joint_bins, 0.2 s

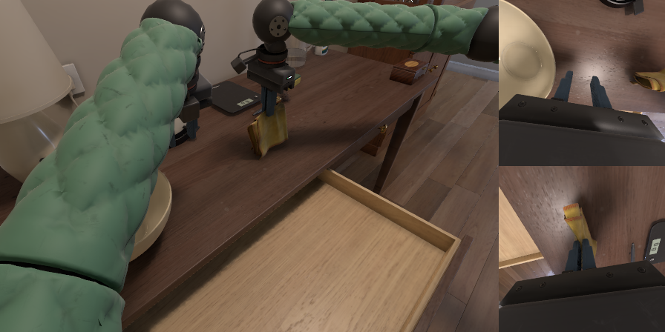R joints 87 22 -82 79 83 -94 -34, 917 -22 885, 5 0 -100, 100 -1 5, 5. L joints 83 41 -73 90 74 -91 41, 921 226 921, 26 -3 -97, -10 -100 0, 34. Torso joints 527. Camera 488 442 1228, 56 -52 -64, -69 -72 -2

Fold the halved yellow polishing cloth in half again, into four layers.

124 137 124 153 108 142 143 0 128 128 128 128 128 128 128 79 128
